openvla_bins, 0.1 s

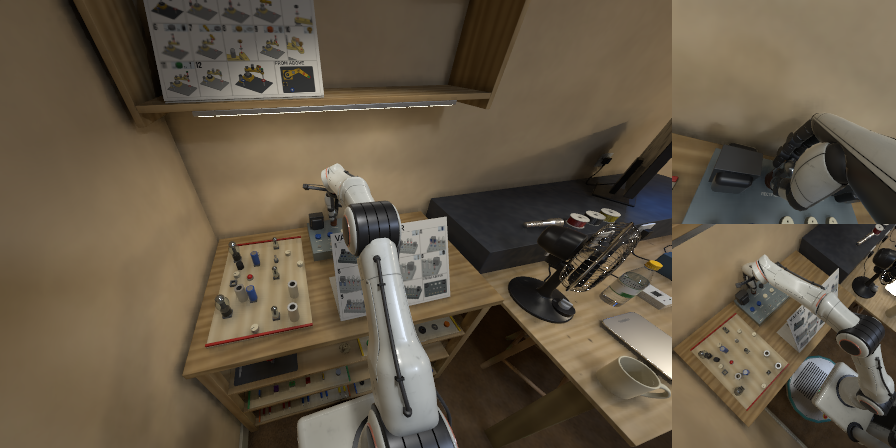R -16 -43 1070, -3 79 61, 13 -60 79, 17, tips 21 46 176, 33 80 178, 8 88 177, -15 62 79, -31 59 72. Base. Camera 1545, 0 -79 -61

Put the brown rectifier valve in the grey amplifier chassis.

128 128 128 127 129 128 4 128 128 128 128 128 128 128 128 128 128 128 128 128 128 128 128 128 128
